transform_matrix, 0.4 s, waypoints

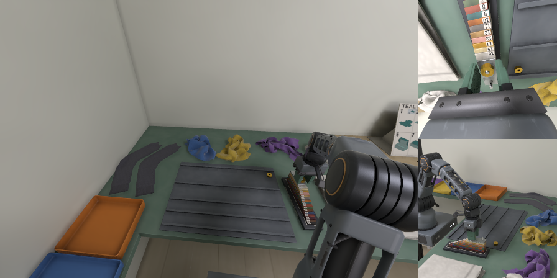R 496 -167 105, 0 0 -100, -9 100 0, 32. Base. Camera 27 176 628, 80 9 -60, 11 -99 0
matrix: -0.996 -0.093 0.004 0.496 -0.093 0.996 0.004 -0.167 -0.004 0.004 -1.000 0.105; gripper: 0.032
base: 0.000 0.000 0.000

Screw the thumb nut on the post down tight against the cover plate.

matrix: -0.597 -0.802 0.003 0.496 -0.802 0.597 0.001 -0.167 -0.003 -0.002 -1.000 0.105
